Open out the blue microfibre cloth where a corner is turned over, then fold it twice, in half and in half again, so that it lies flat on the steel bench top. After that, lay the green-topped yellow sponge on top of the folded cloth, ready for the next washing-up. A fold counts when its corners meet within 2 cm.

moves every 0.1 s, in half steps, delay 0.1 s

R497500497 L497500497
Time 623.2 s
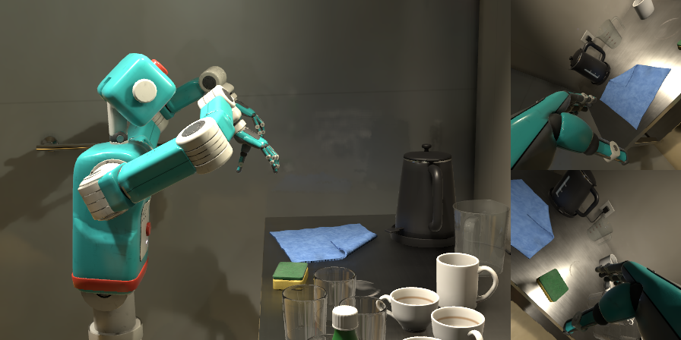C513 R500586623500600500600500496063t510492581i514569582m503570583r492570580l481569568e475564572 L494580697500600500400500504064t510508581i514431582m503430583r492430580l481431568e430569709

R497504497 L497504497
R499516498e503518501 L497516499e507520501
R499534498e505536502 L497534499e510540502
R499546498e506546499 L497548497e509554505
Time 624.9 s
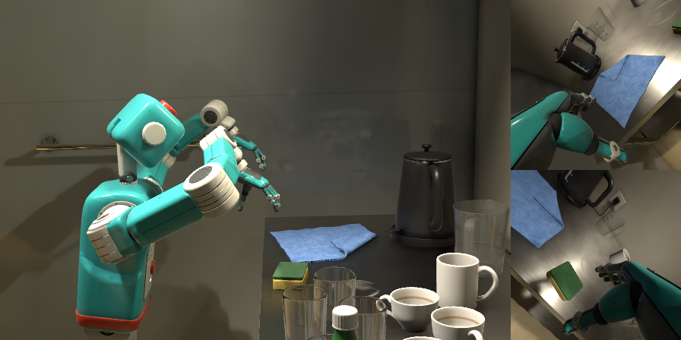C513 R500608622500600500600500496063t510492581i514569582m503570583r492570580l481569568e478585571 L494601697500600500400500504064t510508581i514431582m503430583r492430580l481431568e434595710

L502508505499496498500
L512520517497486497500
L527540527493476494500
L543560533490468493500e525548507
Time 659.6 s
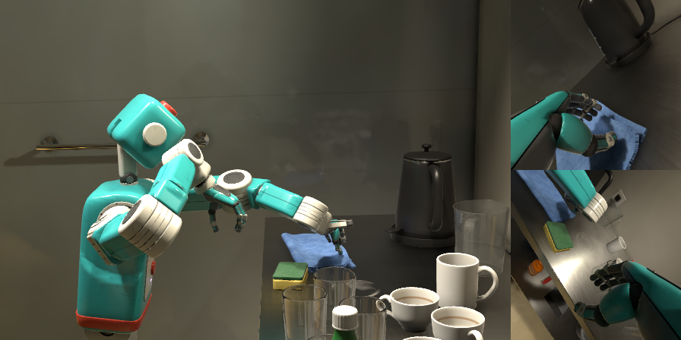C513 R484607587499600500599501514031t510510582i513551583m503551583r492552580l482553572e454591536 L546638645532593519478526406031t510489582i514449583m503449583r492449581l482447572e487605652

L442500497491468530500
L440502498491468530500
L444502501491470528500
L463500501495480518500
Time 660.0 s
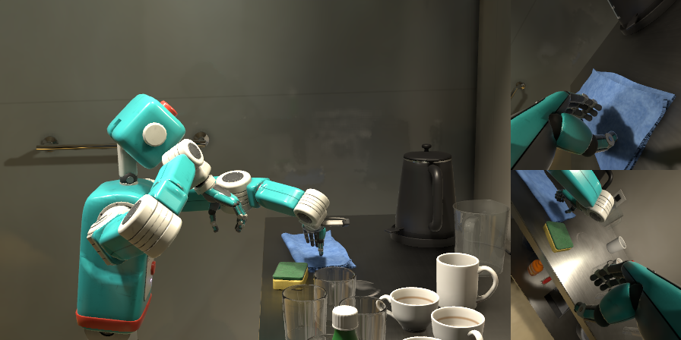C513 R485607587499600500599501514031t510510582i513551583m503551583r492552580l482553572e454591536 L534638644506598517497517402031t510489582i514449583m503449583r492449581l482447572e486605649

L484500503499492507500
hold
hold
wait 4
L493500505
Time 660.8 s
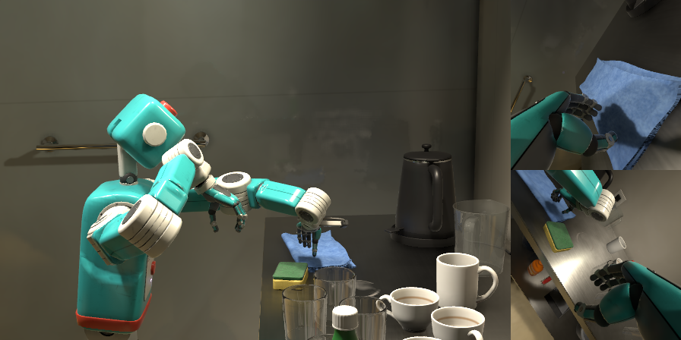C513 R485607587499600500599501514031t510510582i513551583m503551583r492552580l482553572e454591536 L531639644500599516502516401031t510489582i514449583m503449583r492449581l482447572e486605648

hold
hold
hold
L504506494499504487500
L512516484500506476500
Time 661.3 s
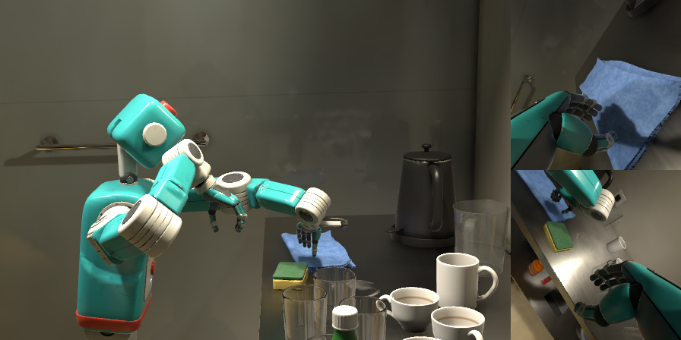C513 R485607587499600500599501514031t510510582i513551583m503551583r492552580l482553572e454591536 L531639644500599516502516401031t510489582i514449583m503449583r492449581l482447572e486605648

L515520480501506473500
L514520483500506476500
L507518490499504483500
L499518498
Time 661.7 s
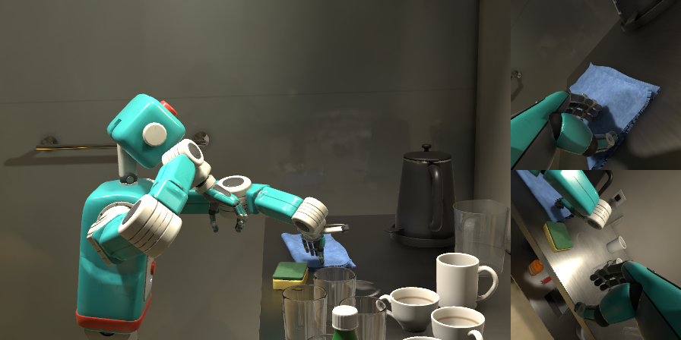C513 R485607587499600500599501514031t510510582i513551583m503551583r492552580l482553572e454591536 L536643640518597516500516401031t510489582i514449583m503449583r492449581l482447572e486607647

L497518503
L495518504
hold
hold
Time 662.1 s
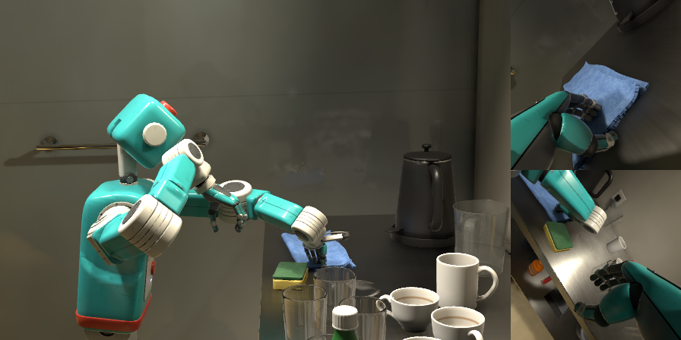C513 R485607587499600500599501514031t510510582i513551583m503551583r492552580l482553572e454591536 L537647639521597515500516401031t510489582i514449583m503449583r492449580l482447572e486610646

hold
Lt500495500i500505500m500505500r499505500l500506500
L494502507
Li500505500m500505500r500505500l500506500
L494502507t499496500i500506500m500505500r500506500l500505500
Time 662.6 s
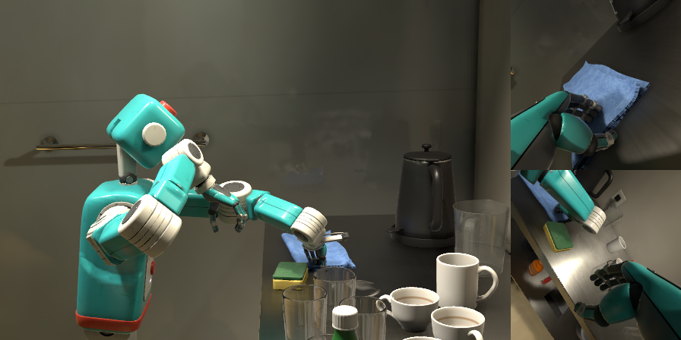C513 R485607587499600500599501514031t510510582i513551583m503551583r492552580l482553572e454591536 L536647639521597515500516401025t510487582i514452583m503452583r492452580l482452572e486610646

L494502507t499496500i500506500m500505500l500505500
L494502507i500506500r500505500l500505500
Lt500496500i500507499m500504500r500506500l500505500
L495504504t500496500i500507499m500504500l500505500
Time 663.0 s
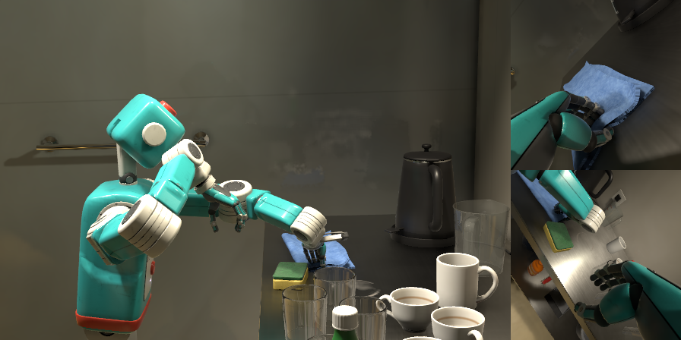C513 R484607587499600500599501514031t510510582i513551583m503551583r492552580l482553572e454591536 L536647640521596516500516401016t510483582i514457583m503456582r492456580l482458572e486610648

L494504507t500496500i500507500m500504501r500505500l500505500
L494504507t500495500m500504501r500506500l500505500
Lt500494499i500506499m500504500l500505500
Lt500493499i500507498m500505500r499505500l500505500
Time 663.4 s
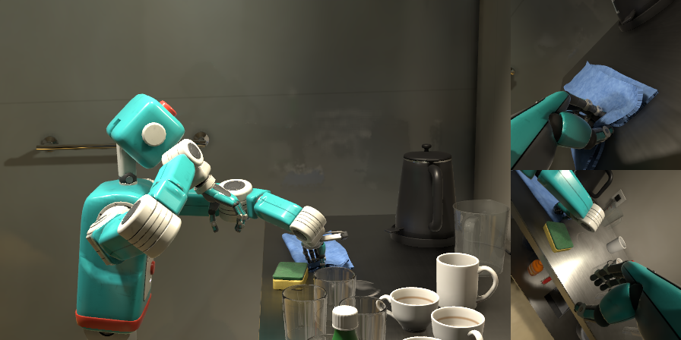C513 R484607587499600500599501514031t510510582i513551583m503551583r492552580l482553572e454591536 L536647641521596516500516401010t510481583i514463584m503461583r492461580l481463572e486610649

L496504502t500492499i500507498m500505500r500506499l501505500
L497500503t499497499m500505500r500506499
L495486509i499506498m500505500r500506500
L494466516m500506500r500506500
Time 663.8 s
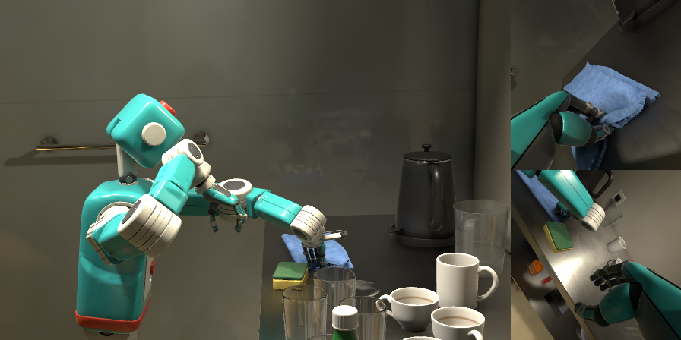C513 R484607587499600500599501514031t510510582i513551583m503551583r492552580l482553572e454591536 L536646641521597515500516401006t511480583i515466583m503464583r492466581l482469572e486609649

L492450526494500501500m500506499
L489440535488500499500t500493498i499505498m500501499
L490438542487500499500t501486497i498507497m500502498
L491438543485500500500t501481494i498510495m501503497e491458543
